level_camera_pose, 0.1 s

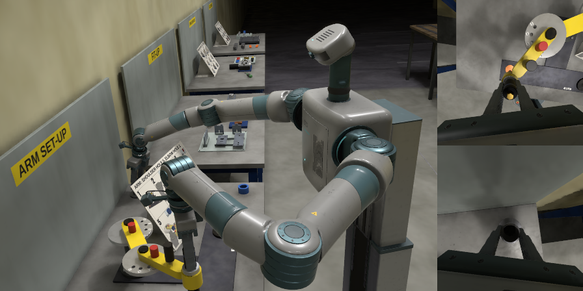R -456 933 1688, -23 97 9, 36 0 93, 47. L -126 702 848, 0 100 0, -20 0 98, 32. Base. Camera 985, -3 41 91, 100 7 0
R386733672477597509536500593047 L469676462500600500480500598032 B500500500

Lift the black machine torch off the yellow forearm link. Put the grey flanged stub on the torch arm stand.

R386730672477597509536500593034 L468673462500600500480500598018
